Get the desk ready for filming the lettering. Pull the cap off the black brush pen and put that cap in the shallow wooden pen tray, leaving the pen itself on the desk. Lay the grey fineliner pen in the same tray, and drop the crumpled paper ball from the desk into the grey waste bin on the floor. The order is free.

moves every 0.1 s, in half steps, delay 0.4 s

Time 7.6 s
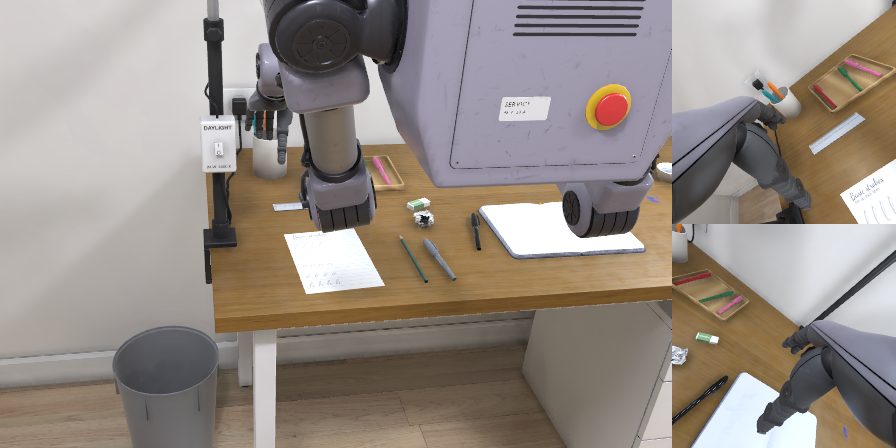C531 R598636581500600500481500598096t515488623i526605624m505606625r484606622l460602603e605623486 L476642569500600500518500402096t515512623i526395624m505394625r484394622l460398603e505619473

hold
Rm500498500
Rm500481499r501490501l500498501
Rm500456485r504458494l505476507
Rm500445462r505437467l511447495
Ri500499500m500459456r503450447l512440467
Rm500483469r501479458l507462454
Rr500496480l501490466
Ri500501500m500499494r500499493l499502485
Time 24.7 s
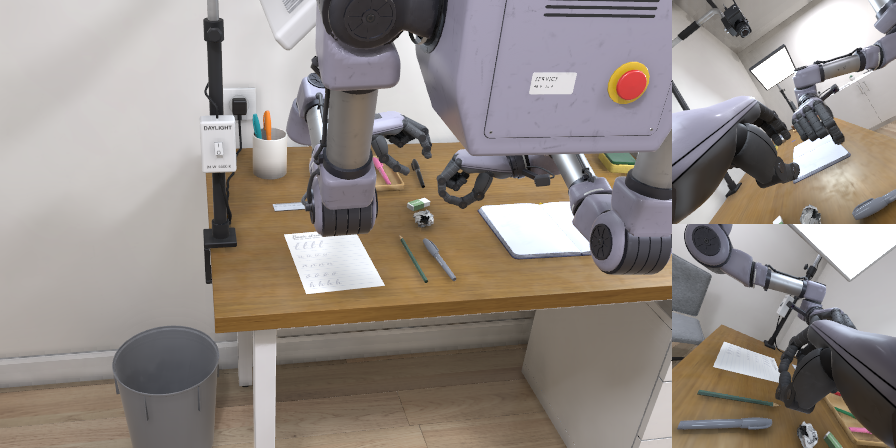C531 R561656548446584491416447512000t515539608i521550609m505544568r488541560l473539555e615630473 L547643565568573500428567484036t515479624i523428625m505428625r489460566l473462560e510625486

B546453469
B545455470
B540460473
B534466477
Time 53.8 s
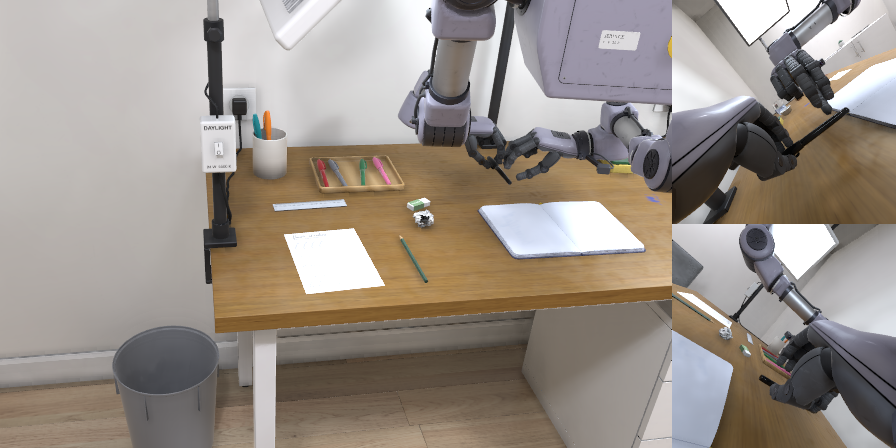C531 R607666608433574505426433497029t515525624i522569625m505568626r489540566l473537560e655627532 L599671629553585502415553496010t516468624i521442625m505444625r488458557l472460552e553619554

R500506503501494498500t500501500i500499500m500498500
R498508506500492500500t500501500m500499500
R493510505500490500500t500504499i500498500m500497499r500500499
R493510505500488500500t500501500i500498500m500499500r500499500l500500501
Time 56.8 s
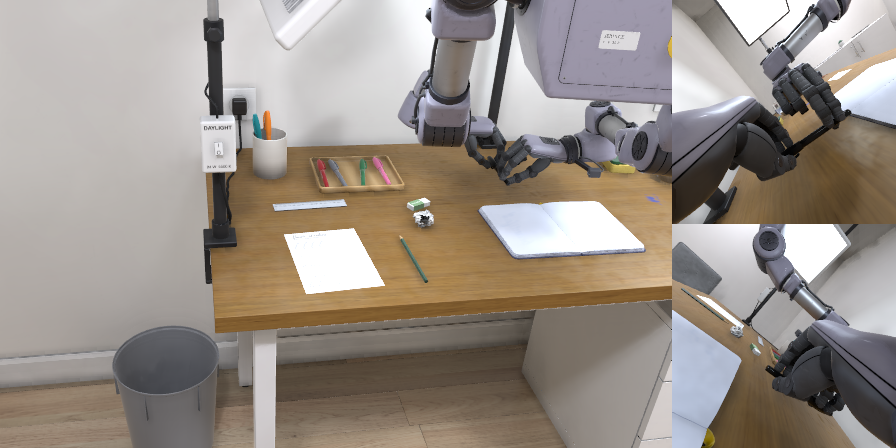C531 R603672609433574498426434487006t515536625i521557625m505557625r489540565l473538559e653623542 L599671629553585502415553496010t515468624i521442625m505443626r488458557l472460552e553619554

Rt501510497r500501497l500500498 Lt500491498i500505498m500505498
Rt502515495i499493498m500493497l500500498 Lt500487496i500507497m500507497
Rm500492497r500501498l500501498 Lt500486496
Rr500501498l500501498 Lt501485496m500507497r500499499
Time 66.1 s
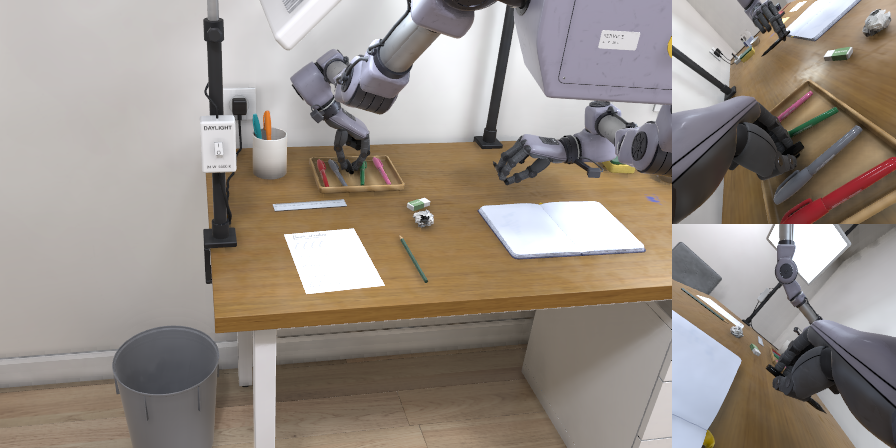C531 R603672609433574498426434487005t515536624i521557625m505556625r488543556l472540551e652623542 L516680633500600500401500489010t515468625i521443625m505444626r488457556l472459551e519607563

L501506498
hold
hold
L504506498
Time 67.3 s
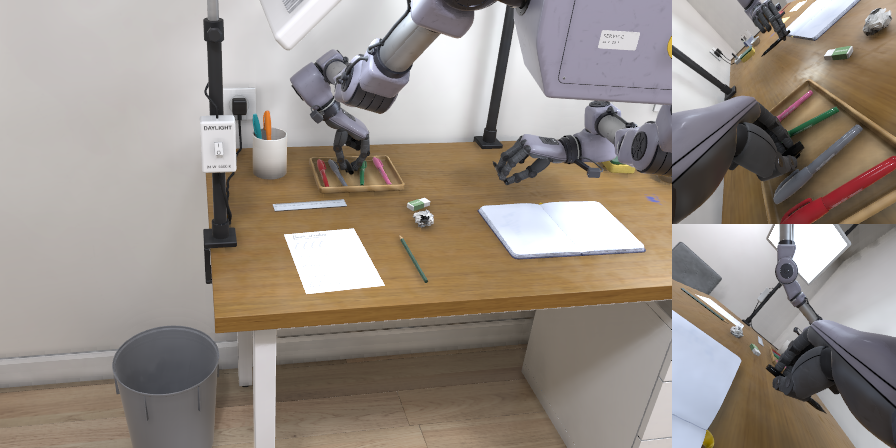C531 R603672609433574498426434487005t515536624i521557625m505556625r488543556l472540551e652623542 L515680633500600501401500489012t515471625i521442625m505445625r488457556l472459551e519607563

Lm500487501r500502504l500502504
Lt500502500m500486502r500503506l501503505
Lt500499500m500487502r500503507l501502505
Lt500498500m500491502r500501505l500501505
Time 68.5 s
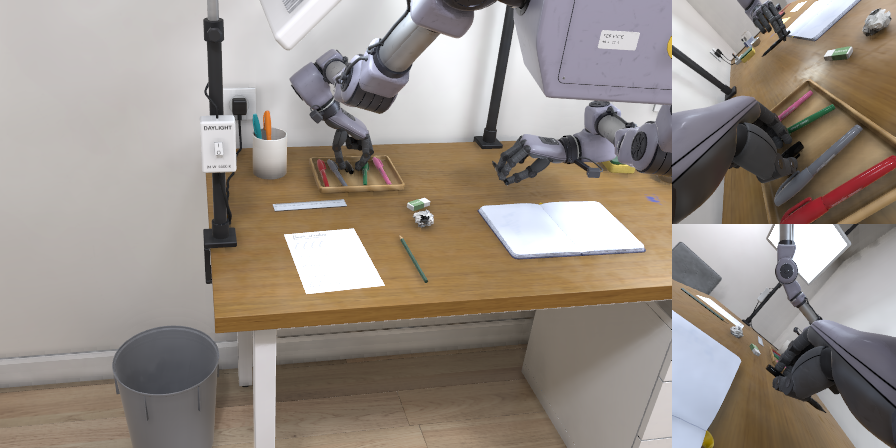C531 R603672609433574498426433487006t515536625i521556625m505556625r488543556l472540551e652623542 L515680633501600501401501489021t515471624i522436625m505434625r489460566l473462559e519606563

L505476494m500499500
R500500500 L505468491m500503499
L507464488m500504498
L512464479500498500500
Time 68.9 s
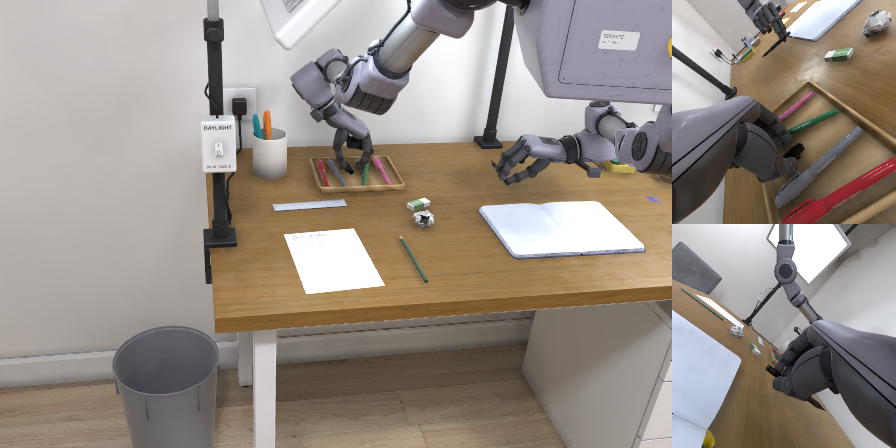C531 R603672609433574498426434487006t515535625i521556625m505556625r488543556l472540551e652623542 L516679633500600500401500488022t515471624i522436625m505432627r489460566l473462559e519608562

L517464470500496500500t500504500i500495500m500497499
L523466460498494499500t500507500i501492500m500493500
L529472454498490499500t500510500i501490500m500490500
L534478447500488500500t500511500i501489500m500489500
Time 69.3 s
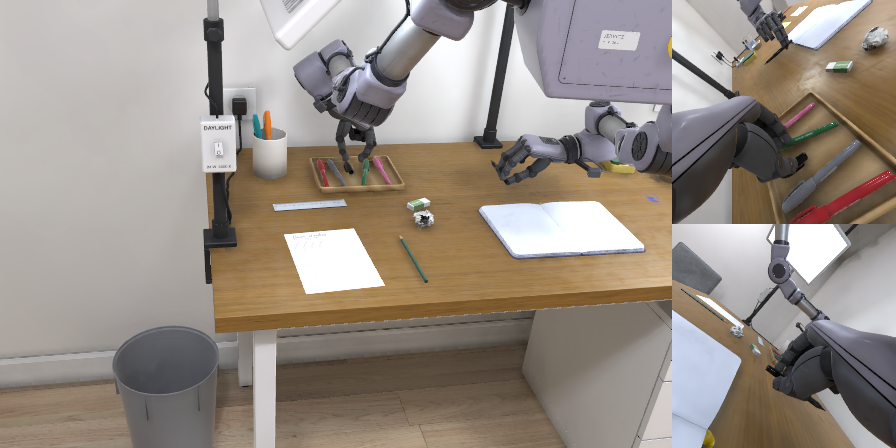C531 R603672609433574498426434487006t515535625i521556625m505556625r488543556l472540551e652623542 L518671630500600501401500488021t515471624i522436625m505435625r489460566l473462559e516612555

L535482443500486500500t500511500i501489500m500489500
L536484442500484497500t500511500i501490500m500490500
L537488440500482497500t500507500
L540492437498480499500
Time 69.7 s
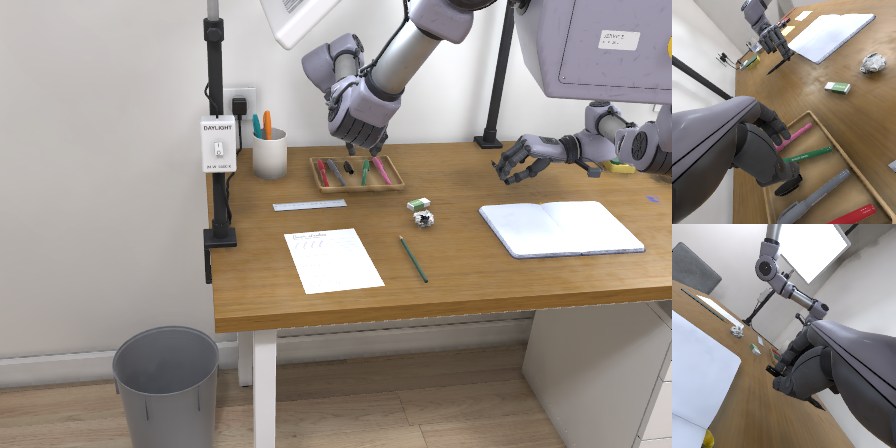C531 R603672609433574498426433487006t515535625i521556625m505556625r488543556l472540551e652623542 L523665621499600500402499482041t515481624i523425625m505425625r489460566l473462559e513617540

L540496437498478499500
Rt501510497m500496499 L540496437498476499500
L540498437500478500500
L541500438500478500500
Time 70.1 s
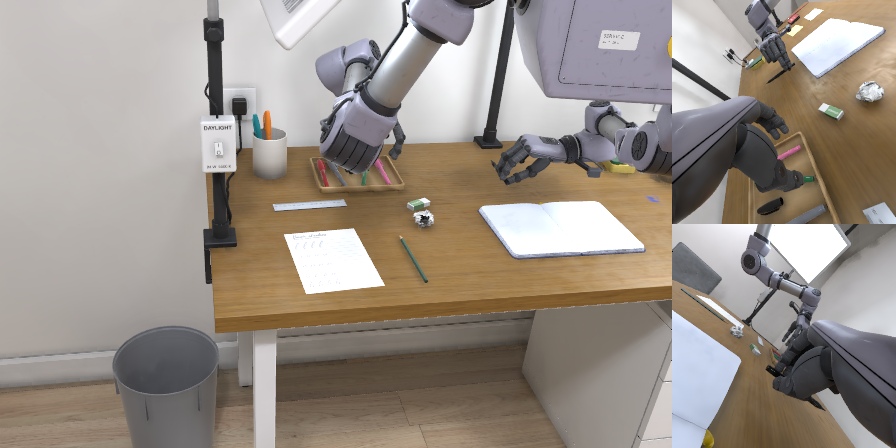C531 R603672609433574498427433487006t515535625i521556625m505556625r488543556l472540551e652623542 L531662608499600500405499469061t515491624i524415625m505415625r489460566l473462559e510621524

L540502440500478500500
L539502441500476500500
L536504444500478500500
L535508449498480499500
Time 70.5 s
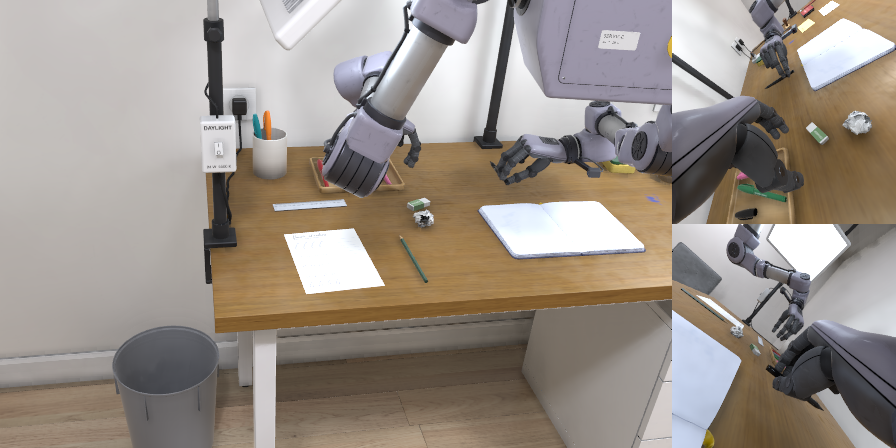C531 R603672609433574498426433487006t515536625i521556625m505556625r488543556l472540551e652623542 L540662595499600500411499454061t515491624i524415625m505415625r489460566l473462559e514623507

L533510452498482499500
L530512455500482500500
L525516461500484500500
L520522470500488500500
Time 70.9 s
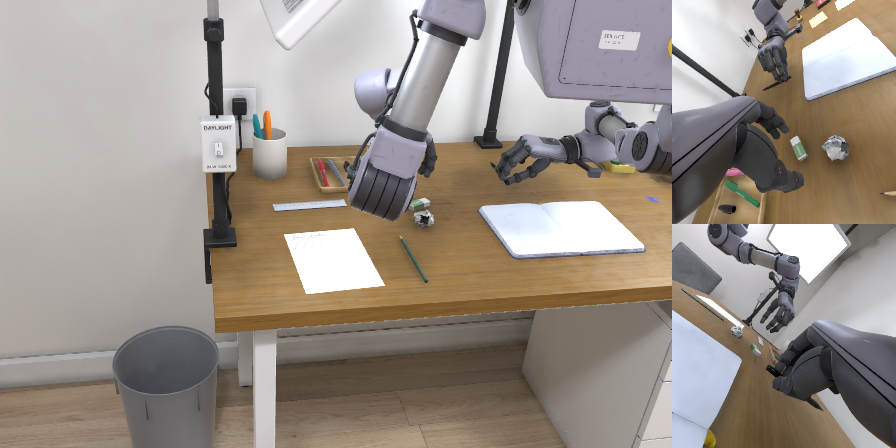C531 R603672609433574498426434487006t515536625i521556625m505556625r488543556l472540551e652623542 L547663583500600500420500440061t515491624i524415625m505415625r489460566l473462559e525625491

L515526479500490500500
L509526486500492500500
L504520493
L501514498
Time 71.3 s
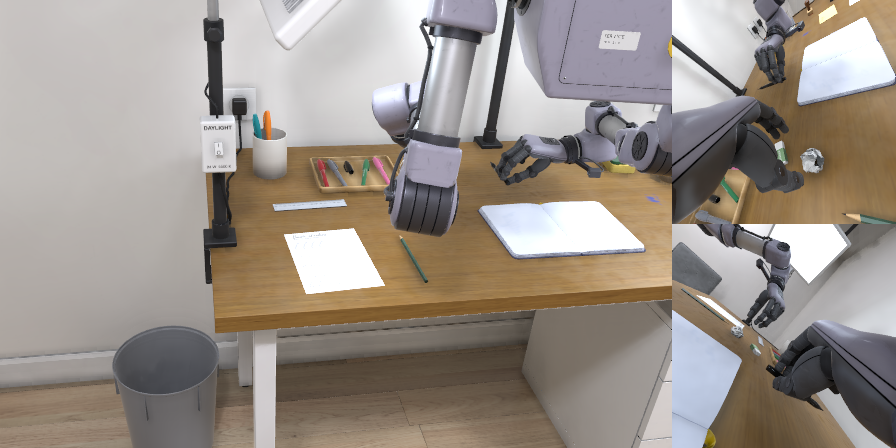C531 R603672609433574498426434487006t515536625i521556625m505556625r488543556l472540551e652623542 L553666575500600500428500431061t515491624i524415625m505415625r489460566l473462559e539624481

L500508500
hold
hold
Ri500496499m500495498 L500500500
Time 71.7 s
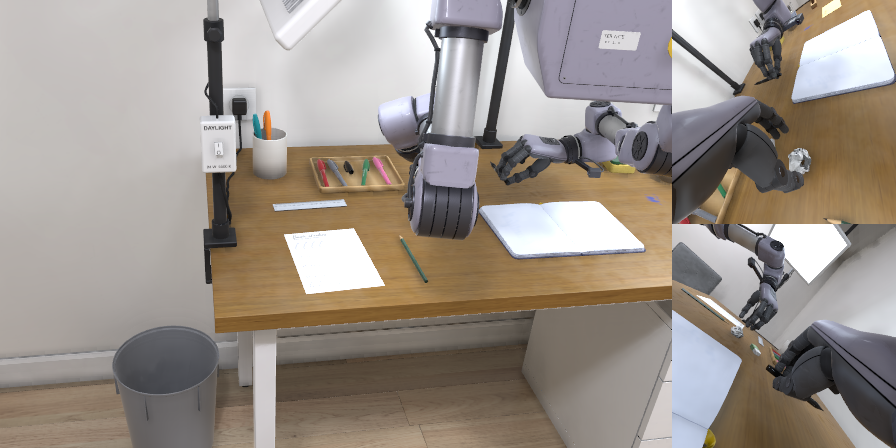C531 R603672609433574498426434487006t515536625i521556625m505556625r488543556l472540551e652623542 L554670573500600500430500428061t515491624i524415625m505415625r489460566l473462559e544623478

hold
hold
L500504500
L500510500
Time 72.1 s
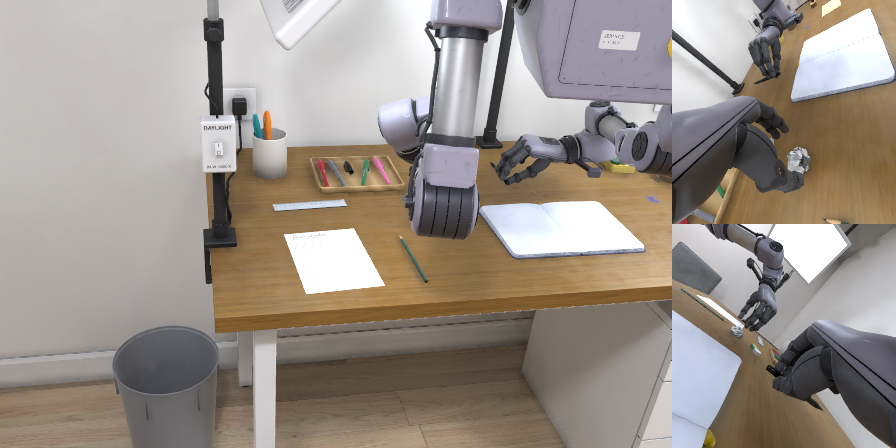C531 R603672609433574498426434487006t515536625i521556625m505556625r488543556l472540551e652623542 L554671573500600500430500429061t515491624i524415625m505415625r489460566l473462559e544623478

L500514500
L500518500
L498522499
L498524499
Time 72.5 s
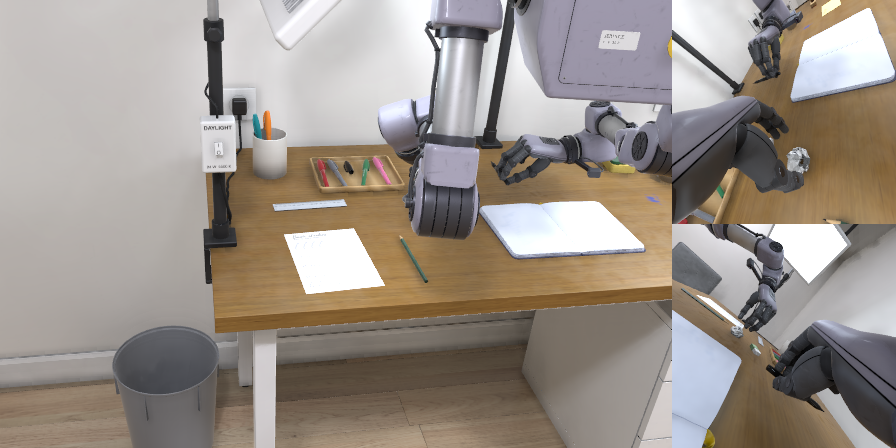C531 R603672609433574498426434487006t515536625i521556625m505556625r488543556l472540551e652623542 L554672573500600500430500429061t515491624i524415625m505415625r489460566l473462559e544623478

L498524499
L499522502
L500518500
L500516500
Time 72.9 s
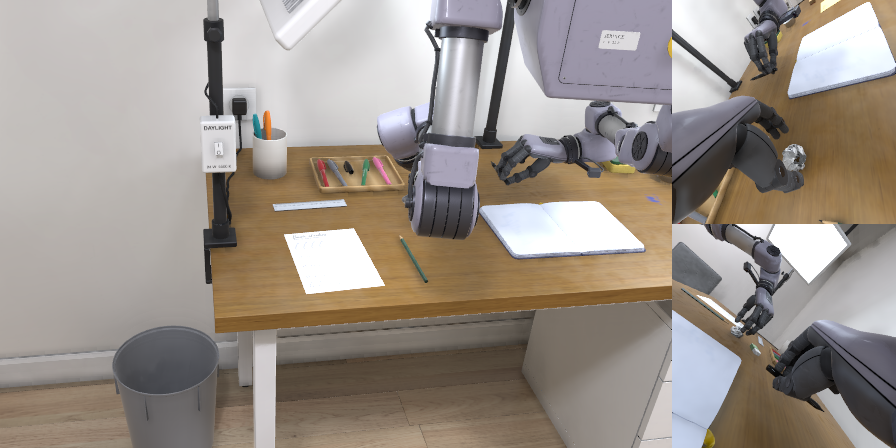C531 R603672609433574498426434487006t515536625i521556625m505556625r488543556l472540551e652623542 L554676573500600500430500429061t515491624i524415625m505415625r489460566l473462559e543623478

L500512500
L500506500
Rt502509497m500495497
hold
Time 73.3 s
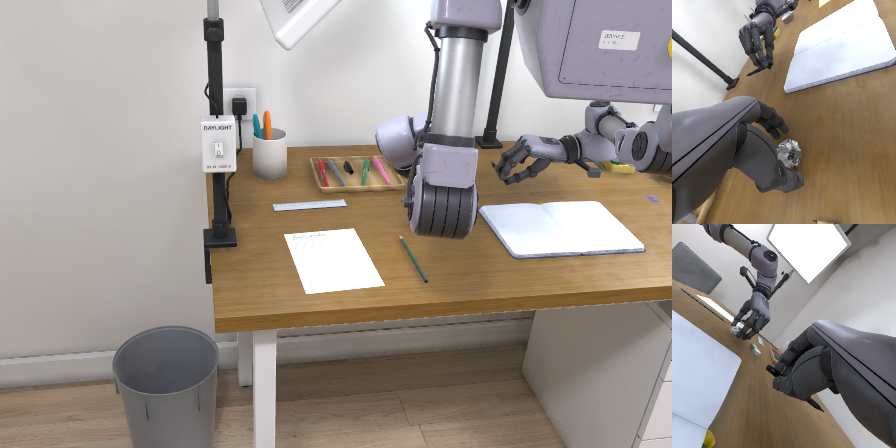C531 R603672609433574498426434487006t515536625i521556625m505556625r488543556l472540551e652623542 L554680573500600500430500429061t515491624i524415625m505415625r489460566l473462559e543623478

Lt500497500i500502500m500502500
Lt500493500i499506500m500505500
Lt500494500
Lt500495500i499505500m500505500
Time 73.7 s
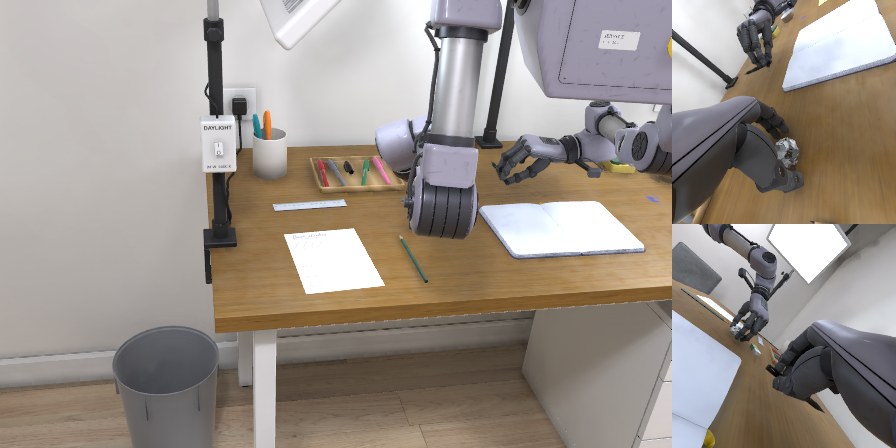C531 R603672609433574498426434487005t516536624i521557625m505555625r488543556l472540551e652623542 L554681573500600500430500429061t515491624i524415625m505415625r489460566l473462559e543623478

Lt500496500i500505500m500505500
Li500505500m500505500
Lt500496500i500505500m500505500
Lt500496500i500504500m500505500
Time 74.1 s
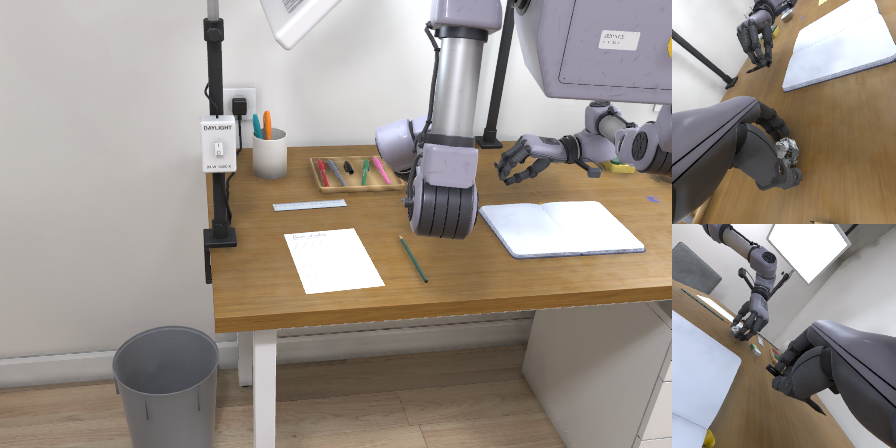C531 R603672609433574498426434487005t516536624i521557625m505555625r488543556l472540551e652623542 L554681573500600500430500429049t515485624i523421625m505420625r489460566l473462559e543623478

Lt500496500i500504500m500505500
Lt500496500i500504500m500505500
Rt500509498 Lt500501500i500504500m500499500
Li500504500m500499500
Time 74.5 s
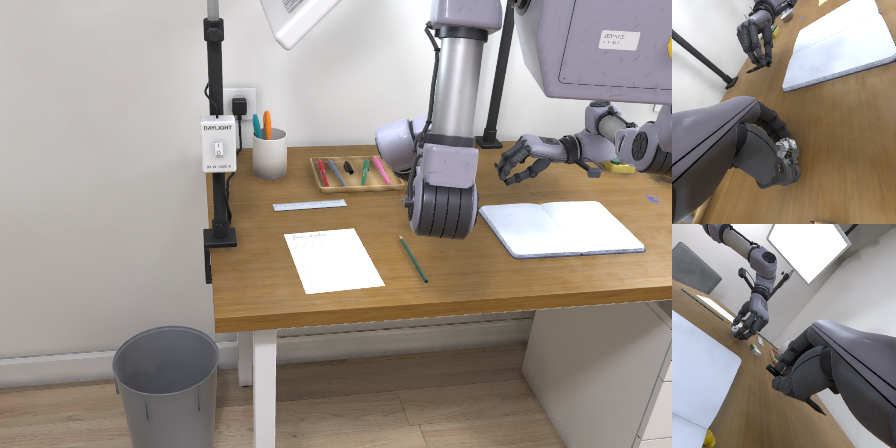C531 R603672609433574498426434487005t516536624i521557625m505555625r488543556l472540551e652623542 L554681573500600500430500429039t515481624i523427625m505426625r489460566l473462559e543623478

Li500504500
Li500505500
Lt500497500i500501500m500501500
Lt500493499m500503499r500500498l500500499
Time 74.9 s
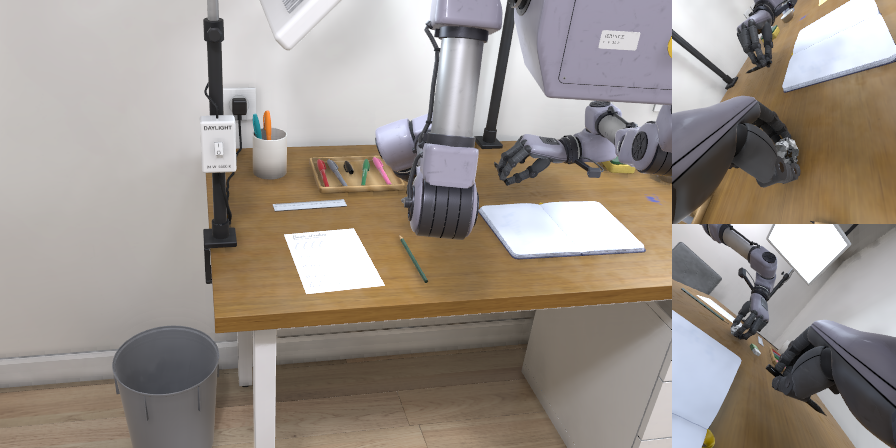C531 R603672609433574498426434487006t515535625i521557625m505555625r488543556l472540551e652623542 L554681573500600500430500429036t515481625i522432625m505427625r489460566l473462559e543623478

Lr500500497l500500498
Li500503499l500500497
Lr500500497
Lr500499498l500499498
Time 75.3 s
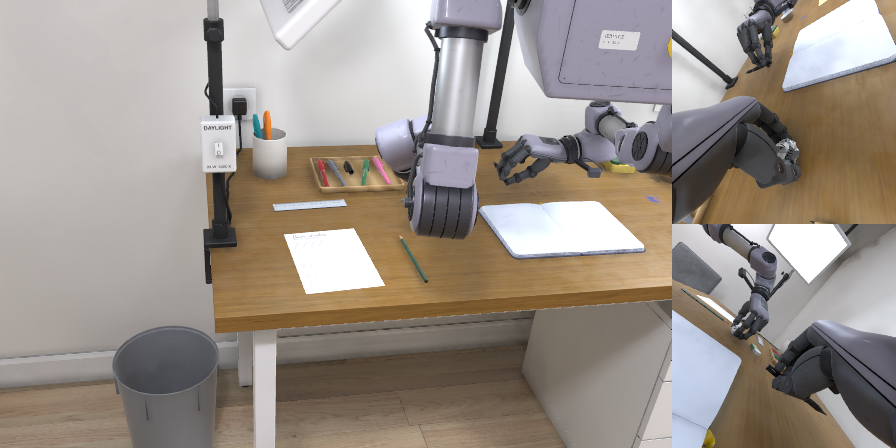C531 R603672609433574498426434487006t515535625i521557625m505555625r488543556l472540551e652623542 L554681573500600500430500429035t515480625i522433626m505428625r489460565l473462559e543623478

Lm500502500r500499498
hold
R504500498 L502498501
R508500496t500509497m500497499 L500494500
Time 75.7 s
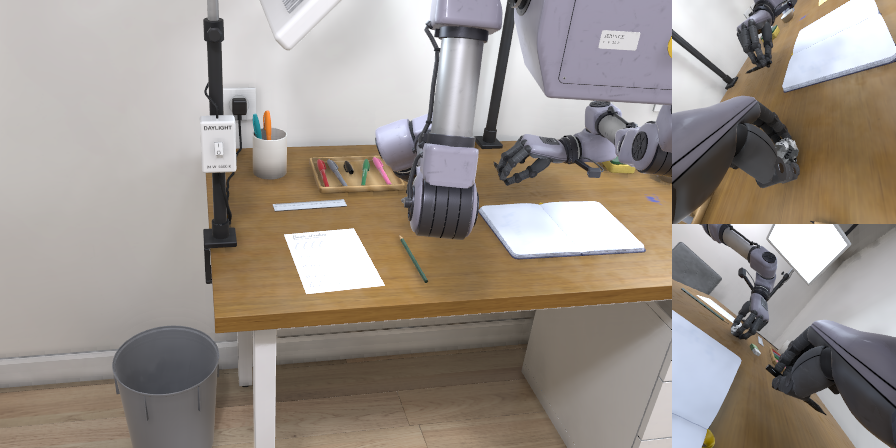C531 R603672609433574498426434487006t515535625i521557625m505555625r488543556l472540551e652623542 L554681573500600500430500429033t515479624i522433625m505429625r489460562l473462556e543623478

R515500494498502496500 L500490500
R522500492499504492500 L498484499
R527500489500506487500 L497478500
R533500486499510483500 L494474500500498500500
